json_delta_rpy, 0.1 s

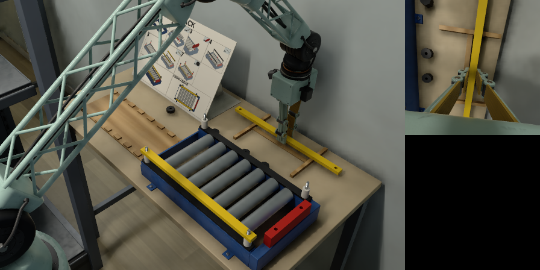R 920 -61 35, 0 0 -100, 100 0 0, 21. Camera -42 -694 990, 52 55 -65, 73 -68 0

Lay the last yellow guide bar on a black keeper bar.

{"arm": {"position": {"x": 0.0, "y": 0.2, "z": 7.0}, "grip": 0.06}}
